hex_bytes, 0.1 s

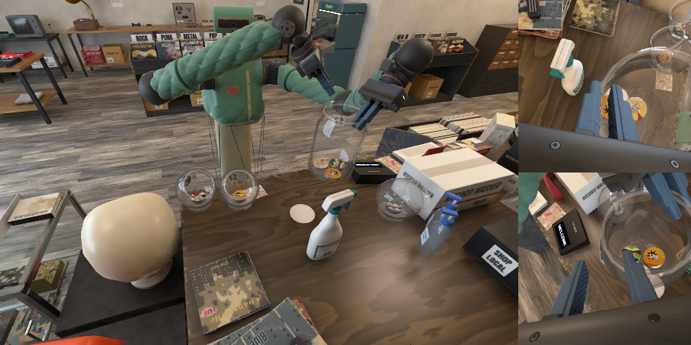R 214 247 706, 66 75 -6, -15 5 -99, 38. L 276 306 589, -57 75 -33, -43 6 90, 10. Camera 717, 1 63 77, 100 -1 0

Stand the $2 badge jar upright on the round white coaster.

8008017FF8007F77FFA0D82181B81F7DC807825FFF
